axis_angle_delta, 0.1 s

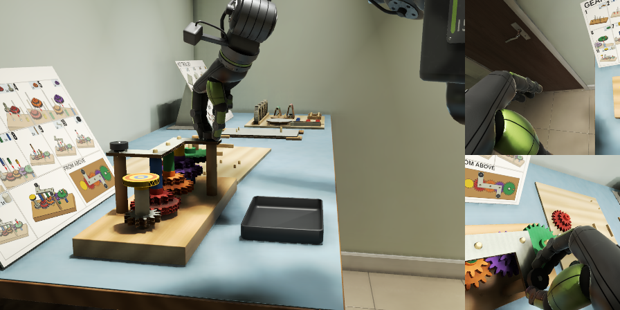R 388 -340 971, 0 0 -100, 24 -97 0, 22, tips 17 27 124, 24 64 125, 6 66 125, -10 41 64, -22 39 58. L 425 -44 1272, 0 0 -100, -100 0 0, 96, tips 15 12 123, 21 -106 124, 4 -106 125, -13 -107 122, -28 -104 102. Base. Camera 665 492 1108, -35 -91 -20, -93 36 0

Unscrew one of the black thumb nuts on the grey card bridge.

right position: -0.2 -0.1 0.1; rotation: -0.01 0.01 1.00 27.0; gripper: 0.7; thumb: -0.1 1.8 -0.5; index: -0.1 -0.8 -0.2; middle: 0.0 -0.5 -0.2; ring: 0.0 0.0 -0.3; little: 0.1 0.0 -0.1
left position: -0.1 -0.1 0.0; rotation: 0.48 -0.88 0.08 0.1
base: 0.0 0.0 0.0
